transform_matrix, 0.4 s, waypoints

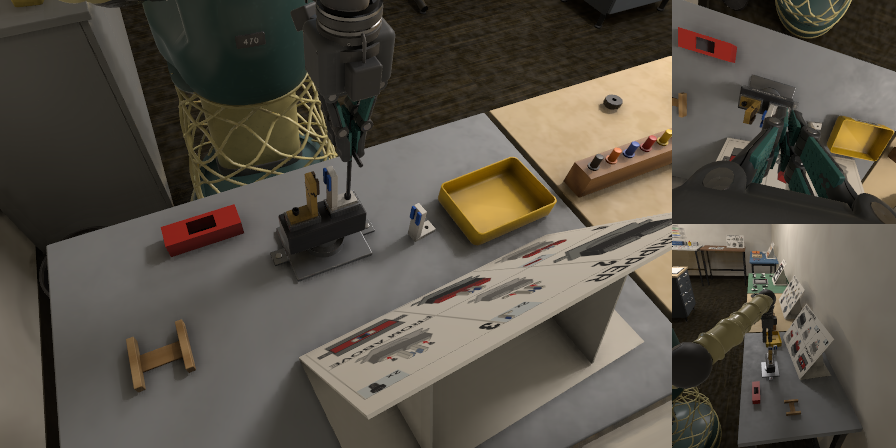R 671 48 197, 1 0 -100, -9 100 -1, 4. Camera 1069 -88 601, -55 17 -81, 30 96 0
matrix: -0.996 -0.086 0.012 0.671 -0.086 0.996 -0.004 0.048 -0.011 -0.005 -1.000 0.197; gripper: 0.004

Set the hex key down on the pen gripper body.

matrix: -0.996 -0.086 0.012 0.671 -0.086 0.996 -0.004 0.048 -0.011 -0.006 -1.000 0.193; gripper: 0.000
